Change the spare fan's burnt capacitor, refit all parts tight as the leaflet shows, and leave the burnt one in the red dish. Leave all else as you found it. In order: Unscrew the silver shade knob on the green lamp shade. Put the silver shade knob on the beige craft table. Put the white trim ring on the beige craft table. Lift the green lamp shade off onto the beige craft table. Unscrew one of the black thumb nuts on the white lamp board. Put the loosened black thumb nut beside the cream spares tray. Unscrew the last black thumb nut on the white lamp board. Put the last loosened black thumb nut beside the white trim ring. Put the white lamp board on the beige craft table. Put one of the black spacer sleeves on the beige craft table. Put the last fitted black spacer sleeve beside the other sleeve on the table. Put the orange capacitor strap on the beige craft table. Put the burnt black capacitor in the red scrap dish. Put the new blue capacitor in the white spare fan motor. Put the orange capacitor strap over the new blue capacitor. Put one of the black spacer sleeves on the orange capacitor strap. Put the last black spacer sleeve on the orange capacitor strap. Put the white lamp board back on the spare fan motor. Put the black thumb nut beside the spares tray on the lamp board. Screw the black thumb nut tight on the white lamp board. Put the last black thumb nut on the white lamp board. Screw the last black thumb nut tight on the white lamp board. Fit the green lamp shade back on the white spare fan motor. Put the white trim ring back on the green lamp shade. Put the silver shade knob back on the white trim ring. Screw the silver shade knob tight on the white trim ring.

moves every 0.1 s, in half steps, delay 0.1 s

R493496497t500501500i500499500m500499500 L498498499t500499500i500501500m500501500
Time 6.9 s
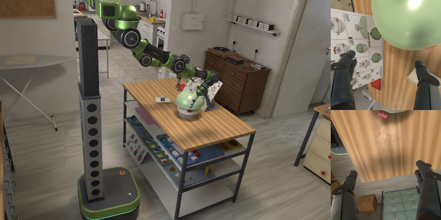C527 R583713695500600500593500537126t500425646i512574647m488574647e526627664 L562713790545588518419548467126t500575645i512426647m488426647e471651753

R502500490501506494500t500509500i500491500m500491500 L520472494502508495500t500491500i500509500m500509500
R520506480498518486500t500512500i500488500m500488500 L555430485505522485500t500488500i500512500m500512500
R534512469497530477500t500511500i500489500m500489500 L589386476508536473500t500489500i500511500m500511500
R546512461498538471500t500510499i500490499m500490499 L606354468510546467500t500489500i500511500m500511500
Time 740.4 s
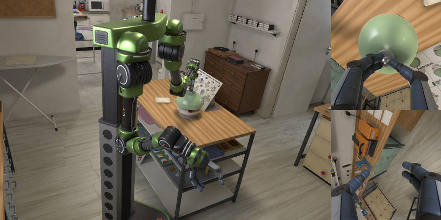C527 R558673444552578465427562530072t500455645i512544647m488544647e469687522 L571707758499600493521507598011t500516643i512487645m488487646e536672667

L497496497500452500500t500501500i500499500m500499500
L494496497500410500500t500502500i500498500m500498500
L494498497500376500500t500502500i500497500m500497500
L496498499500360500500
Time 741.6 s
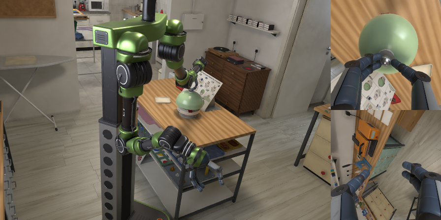C527 R558673444552578465427562530072t500455645i512544647m488544647e469687522 L571706758507600499402507516019t500520643i512484646m488483646e545660678

hold
Lt500500501i500497500
Lt500500502i500503501m500504501
Lt500498502
L497500500500502500500t500497501m500505500
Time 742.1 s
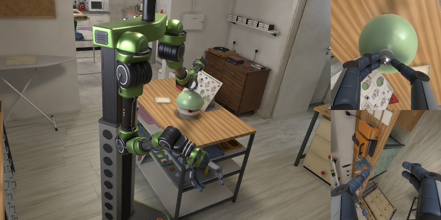C527 R558673444552578466427562530072t500455645i512544647m488544647e469687522 L570706758507600499401507514021t500519644i512481646m488481646e546659679

L497500497500504500500t500498500i500501500m500501500
Lt500491496i500507497m500508497
L497498497500504500500t500483492i500514494m500514494
L499498499500512500500t500480490i500516493m500517492
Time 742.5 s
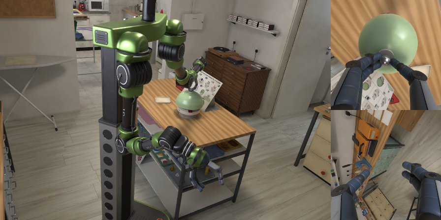C527 R558673444552578466427562530072t500455645i512544647m488544647e469687522 L570706758507600499401507515016t500517645i512484647m488484647e546660679

L500498500501548499500m500517493
L500498500501590499500t500480490i500517493m500518492
L500496500501624499500t500479490i500518493m500519492
L500496500500640500500t500478489
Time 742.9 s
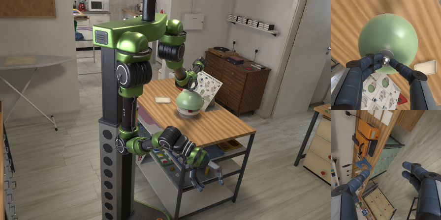C527 R558673444552578465427562530072t500455645i512544647m488544647e469687522 L570707758507600497407508535012t500515644i512486646m488485646e545662677

L500496500501646501500m500519492
L500496500503648500500
L501496499504648498500
L500496497504640498500
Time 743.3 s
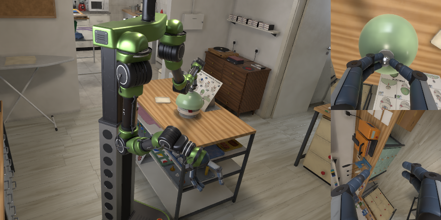C527 R558673444552578465427562530072t500455645i512544647m488544647e469687522 L571707758503600492457508590012t500516644i512487646m488486646e540668670

L500496497504604498500t500479490i500516493m500518493
hold
hold
hold
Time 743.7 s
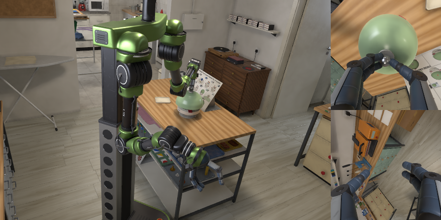C527 R558673444552578465427562530072t500455645i512544647m488544647e469687522 L571707758498600493517507598012t500516644i512487646m488486646e536672668

hold
Lt500480491i500515494m500516493
Lt500485494i500511496m500512495
Lt500495498i500504498m500504498
L497496497500490500500t500501500i500499500m500499500
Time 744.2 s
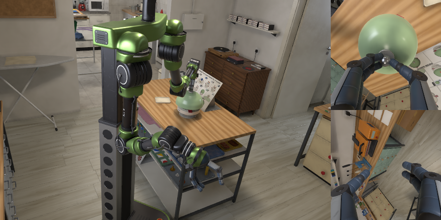C527 R558673444552578465427562530072t500455645i512544647m488544647e469687522 L571707758498600493521507598013t500516644i512487646m488486646e536672667

L497496497499452499500t500502500i500498500m500498500
L496498499499408499500t500502500i500497500m500497500
L496498499500376500500t500503500i500496500m500497500
L496498499501360501500m500497500
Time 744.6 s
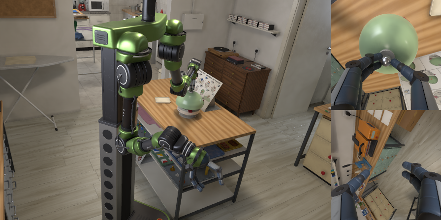C527 R558673444552578466427562530072t500455645i512544647m488544647e469687522 L571706758501600492492508599019t500520645i512484646m488483646e537671668

L496498499501354501500
L496496499501350501500
L496496499501350501500i500497500m500498500
L496496499500358503500m500498500
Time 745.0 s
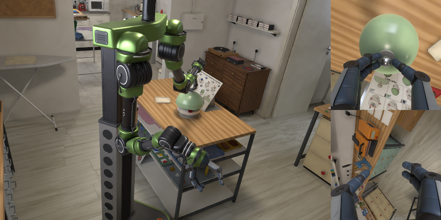C527 R558673444552578466427562530072t500455645i512544647m488544647e469687522 L571707758507600495424508564023t500522645i512482646m488481646e542667672

L494496500500396503500m500498500
L494496500500440503500t500501500
hold
hold
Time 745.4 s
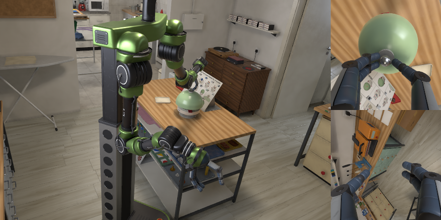C527 R558673444552578465427562530072t500455645i512544647m488544647e469687522 L570706758507600499402507516026t500522645i512479646m488479646e545660678

hold
hold
Lt500497500i500503500m500504500
L499500499500502500500i500504500m500505500
L499500499500504500500t500497500
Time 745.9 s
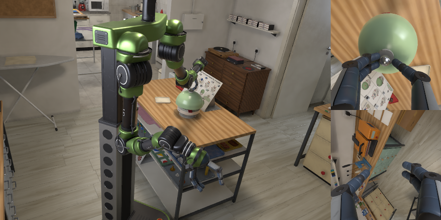C527 R558673444552578466427562530072t500455645i512544647m488544647e469687522 L570706758507600499401507514024t500521645i512480646m488480646e546660679

Lt500497501i500504500m500505500
L499498499500504500500t500497501i500504500m500504500
L497498497500512500500t500496500m500501500
L499498499499548499500t500495498i500503499m500505498
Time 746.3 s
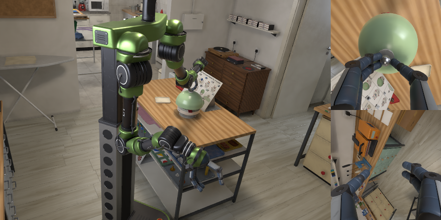C527 R558673444552578465427562530072t500455645i512544647m488544647e469687522 L571706758507600499402507516017t500518646i512484646m488484647e546660679

L499498499499590499500t500483492i500512495m500514494
L500498500500624500500t500475486i500519491m500521490
L499498499501640499500t500477488i500517493m500519492
L499496499503646500500t500478489
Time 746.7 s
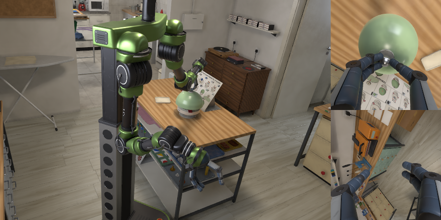C527 R558673444552578465427562530072t500455645i512544647m488544647e469688522 L571707758506600495419508558012t500515644i512486645m488486646e544664675

L500496497503648500500t500477489i500518493m500520492
L500496497503648500500t500476488i500518492m500520491
L500496497504640498500
L499496499504602498500
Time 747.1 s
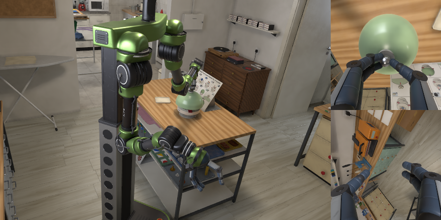C527 R558673444552578465427562530072t500455645i512544647m488544647e469687522 L571707758500600492485508599012t500516644i512487645m488487646e539670669

L499496499503560497500t500477489i500516493m500518492
hold
hold
hold
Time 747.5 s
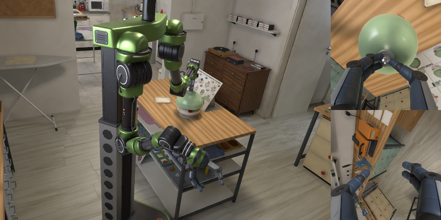C527 R558673444552578465427562530072t500455645i512544647m488544647e469687522 L571707758498600493520507598012t500516644i512487645m488486646e536672668

hold
L497496497500498500500t500483493i500512495m500514495
L497496497500490500500t500494498i500504499m500505499
L497496497500452500500t500501500i500499500m500499500
L496496496500410500500t500502500i500498500m500498500
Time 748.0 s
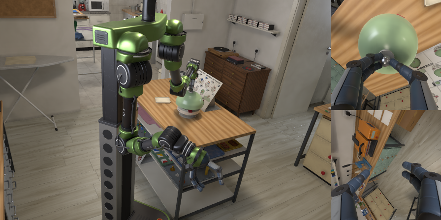C527 R558673444552578465427562530072t500455645i512544647m488544647e469687522 L571707758499600493519507598013t500516644i512486646m488486646e536671668

L494498497500376500500t500502500i500497500m500497500
L496498499501360501500t500502500i500497500m500497500
L496498499501352501500t500501499i500497500
L497496500501350501500t500501499
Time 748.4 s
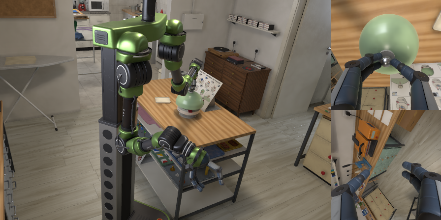C527 R558673444552578466427562530072t500455645i512544647m488544647e469687522 L571707758503600492465508593020t500520645i512484646m488483647e539669669

L496496499501350501500
L496496499500358503500i500498500m500497499
L496496499500396503500t500500501i500498500m500497500
L496496499500440503500t500501501i500497500
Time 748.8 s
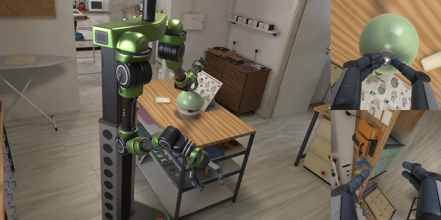C527 R558673444552578466427562530072t500455645i512544647m488544647e469687522 L571707758508600497408508539022t500521644i512482646m488481646e544663676

hold
Lt500501501i500498501
Lm500499500
hold
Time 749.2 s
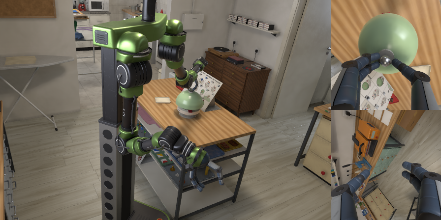C527 R558673444552578466427562530072t500455645i512544647m488544647e469687522 L571707758507600499401507514026t500522645i512479646m488479646e546660679

L497498500t500496500i500504500m500504500
L497498500500502500500t500495500i500505500
Lt500495500i500505500m500505500
L499498499500504500500t500495500i500505500m500505500
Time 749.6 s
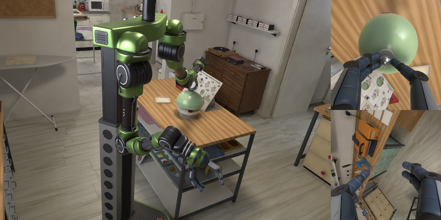C527 R558673444552578465427562530072t500455645i512544647m488544647e469687522 L570707758507600499401507514020t500519646i512481647m488482646e546660679

Lt500497499i500502499m500502500
L499498499500504500500t500488494i500509496m500509496
L499498499500512500500t500479489i500515493m500515493
L499498499500548500500t500479489i500515494m500516493
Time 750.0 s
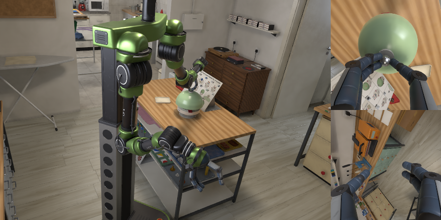C527 R558673444552578466427562530072t500455645i512544647m488544647e469687522 L570707758507600499402507516014t500516645i512485646m488485646e546660679

L500496500501590499500t500478489i500516493m500517493
L500496500501624499500t500476487i500518492m500519492
L500496500501640499500t500475487i500519492m500520491
L501496499501646501500
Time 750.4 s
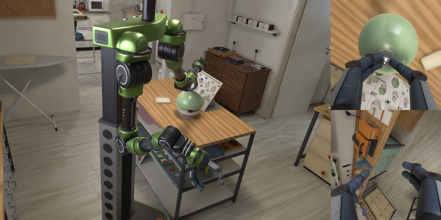C527 R558673444552578465427562530072t500455645i512544647m488544647e469687522 L571707758506600495419508558012t500515644i512486645m488485645e544664675

L501496499503648500500
L500496497503648500500
L500496497503642500500
L498494496504604498500
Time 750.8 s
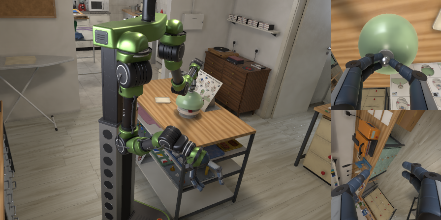C527 R558673444552578465427562530072t500455645i512544647m488544647e469687522 L571707759501600492485508598012t500515644i512486645m488486645e539670669

hold
L498496496503526497500
Lt500476488i500517493m500518492
hold
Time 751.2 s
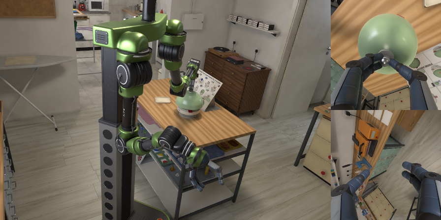C527 R558673444552578465427562530072t500455645i512544647m488544647e469688522 L571707758499600493520507598012t500515644i512486645m488486645e536672667

hold
hold
L497496497500498500500t500482492i500513495m500514494
L497496497500490500500t500494498i500505499m500505499
L496496496499452501500t500501500i500499500m500499500
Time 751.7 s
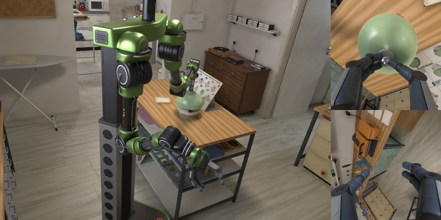C527 R558673444552578465427562530072t500455645i512544647m488544647e469687522 L571707758499600493520507598012t500515644i512486645m488486646e536672667

L496496496499410501500t500502500i500498500m500498500
L494496497500376500500t500502500i500496500m500497500
L496498499500358500500t500501499m500497500
L496498499501352501500
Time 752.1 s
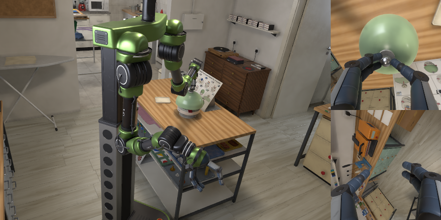C527 R558673444552578465427562530072t500455645i512544647m488544647e469687522 L571707758502600492474508596019t500520645i512483646m488483646e538670669

L496496499501350501500
L496496499501352501500
L496496499500358503500
L496496499500396503500
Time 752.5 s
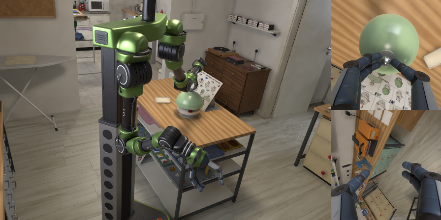C527 R558673444552578466427562530072t500455645i512544647m488544647e469687522 L571707758508600496413509548021t500520644i512482646m488481646e543665674

L496496499500440503500
hold
Lt500501501i500498500m500499500
Lt500502501m500498500
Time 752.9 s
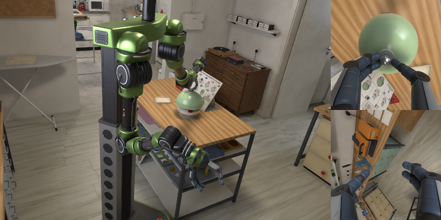C527 R558673444552578465427562530072t500455645i512544647m488544647e469687522 L571707758507600499401507514021t500520644i512482646m488481646e546660679

Lt500502501i500497500
Lt500498501i500503501m500503501
Lt500497501
L497498500500502500500t500496500m500504500
L497498500500504500500t500495500i500505500m500505500
Lt500492497i500507498m500507498
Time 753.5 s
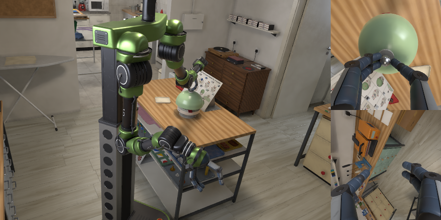C527 R558673444552578465427562530072t500455645i512544647m488544647e469687522 L570707758507600499401507514019t500519646i512483647m488483647e546660679

L499498499500504500500t500482492i500514494m500515494
L499498499500512500500t500476487i500519491m500520491
L499498499500548500500t500479490i500516493m500517493
L500496500501590499500m500517493
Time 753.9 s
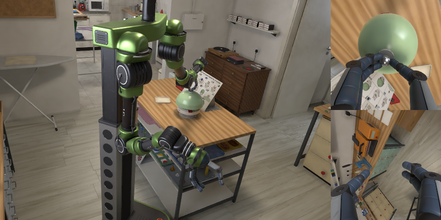C527 R558673444552578466427562530072t500455645i512544647m488544647e469688522 L570707758507600498402507517013t500515644i512486646m488485646e546660679

L500496500501624499500i500516494
L500496500501640499500
L500496500503646500500
L501496499503646500500
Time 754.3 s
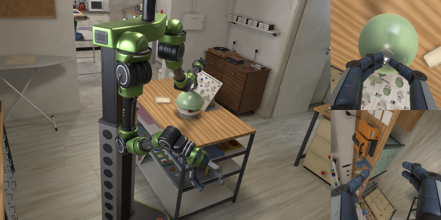C527 R558673444552578465427562530072t500455645i512544647m488544647e469687522 L571707758506600494425508566012t500515644i512486646m488486646e543666673

L500496497503648500500
L500496497503640500500
L499496499504604498500
Lt500481492i500514494m500516494
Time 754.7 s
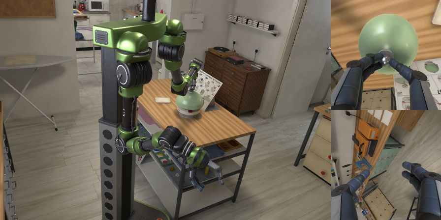C527 R558673444552578465427562530072t500455645i512544647m488544647e469687522 L571707758500600492495508600012t500516644i512486646m488486646e538671669

hold
hold
hold
Lt500482492m500514494
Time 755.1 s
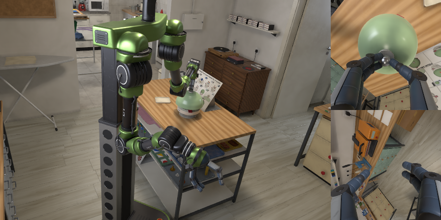C527 R558673444552578465427561530072t500455645i512544647m488544647e469687522 L571707758498600493520507598012t500516644i512486646m488486646e536672667

Lt500486495i500510496m500511496
L497496497t500495499i500504499m500504499
L497496497500490500500t500501500i500499500m500499500
L497496497500452500500t500502500i500498500m500498500
L497498497499410501500t500503500i500497500m500497500
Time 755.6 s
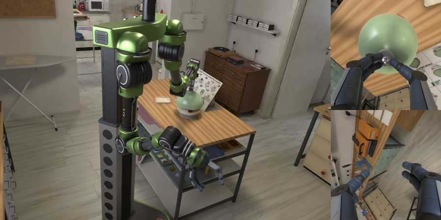C527 R558673444552578465427562530072t500455645i512544647m488544647e469687522 L571707758499600493518507598016t500518645i512485647m488485647e536672667

L496498499500376500500t500503500i500496500m500496500
L496498499500360500500i500496500
L496498499501354501500t500502499
L496496499501350501500
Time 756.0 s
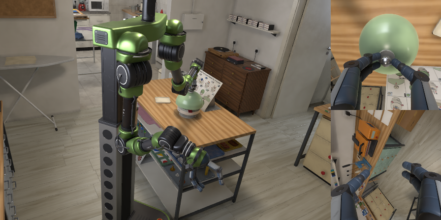C527 R558673444552578466427562530072t500455645i512544647m488544647e469687522 L571707758504600493456508589023t500521645i512481646m488481647e539669669

L496498499501350501500i500498500m500498500
L496496499500358503500t500500501
L494496500500396503500t500500501
L494496500500440503500t500501501
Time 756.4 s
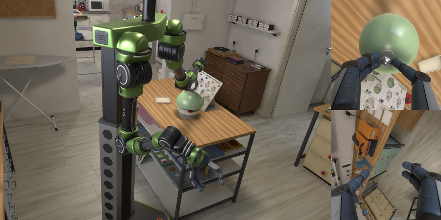C527 R558673444552578466427562530072t500455645i512544647m488544647e469687522 L571707758508600498405508531026t500522645i512479647m488479647e544663676

hold
hold
hold
hold
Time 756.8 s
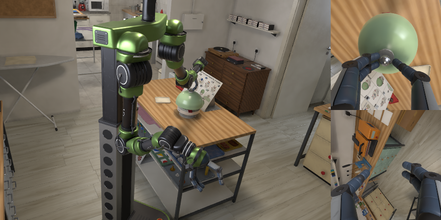C527 R558673444552578466427562530072t500455645i512544647m488544647e469687522 L570707758507600499401507514027t500523646i512479647m488479647e546660679

L499498499t500496500i500504500m500505500
L500498497500502500500t500495500i500505500m500506500
L498498496500504500500t500495500m500506500
L497498497t500495500i500505500m500505500
L497498497500504500500t500494498i500504499m500505498
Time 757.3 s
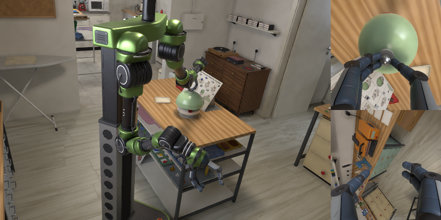C527 R558673444552578465427562530072t500455645i512544647m488544647e469687522 L571707758507600499401507515018t500519646i512483647m488483647e546660679

L497498497500512500500t500486494i500510496m500511495
L499498499500548500500t500484492i500511495m500514494
L499498499499590499500t500486494i500510496m500512495
L499496499500624497500t500485493i500510496m500513495
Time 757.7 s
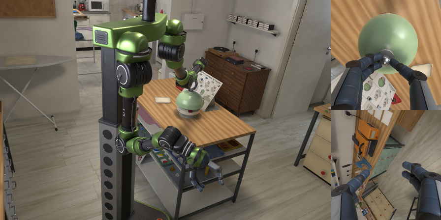C527 R558673444552578465427562530072t500455645i512544647m488544647e469687522 L570707758507600498403507522013t500516645i512486646m488485646e545661678

L499496499501640499500t500481491i500513494m500516493
L499496499503646500500t500479489i500515493m500518492
L500496497503648500500i500515494
L500496497503648500500t500478489i500515494m500519492
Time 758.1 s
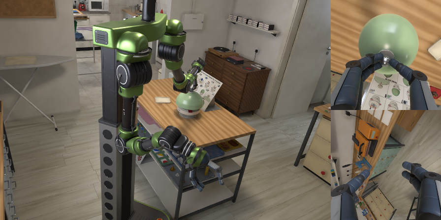C527 R558673444552578465427562530072t500455645i512544647m488544647e469688522 L571707758505600493440509579012t500516644i512486645m488486646e541667672

L500496497503640500500t500477488i500516493m500519491
L500496497504604498500t500476488m500519491
hold
hold
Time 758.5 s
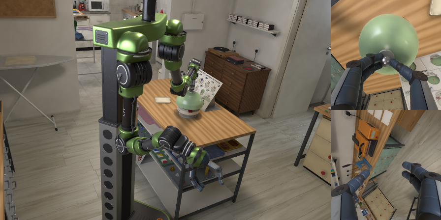C527 R558673444552578465427562530072t500455645i512544647m488544647e469687522 L571707758499600492509508599012t500516644i512487645m488486646e537671668

L497496497501510499500
hold
hold
hold
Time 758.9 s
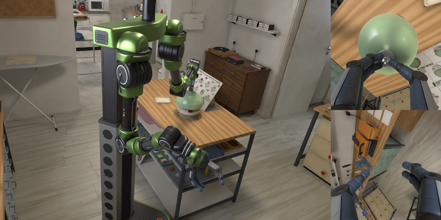C527 R558673444552578465427562530072t500455645i512544647m488544647e469687522 L571707758498600493521507598012t500516644i512487645m488486646e536672667

L497496497500498500500t500482492i500512495m500514494
L497496497500488500500t500494498i500504499m500505499
L497496497499452499500t500501500i500499500m500499500
L497496497499408499500t500502500i500498500m500498500
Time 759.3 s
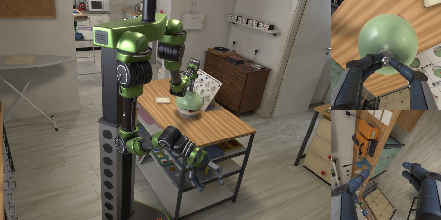C527 R558673444552578465427562530072t500455645i512544647m488544647e469687522 L571707758498600493518507598014t500517644i512487645m488486646e536672667

L497498497500376500500t500502500i500496500m500497500
L496498499500360500500t500502500m500497500
L496498499501354501500t500501499
L496496499501352501500
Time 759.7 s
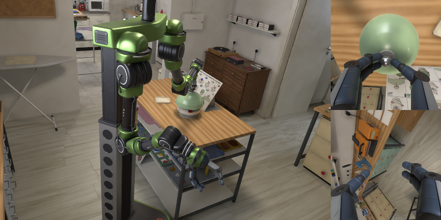C527 R558673444552578466427562530072t500455645i512544647m488544647e469687522 L571707758504600493456509589021t500521645i512483645m488483646e539670669

L496496499500350503500
L496496499500358503500i500498500m500498500
L494496500500396503500t500499501
L494496500500440503500t500500501i500497501m500497500
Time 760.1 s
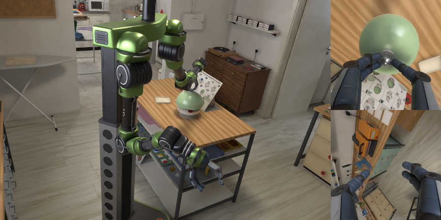C527 R558673444552578466427562530072t500455645i512544647m488544647e469687522 L571707758508600497405508531022t500521644i512482645m488481646e544663676

Lt500501501
Lt500502501i500498501
hold
Li500499500
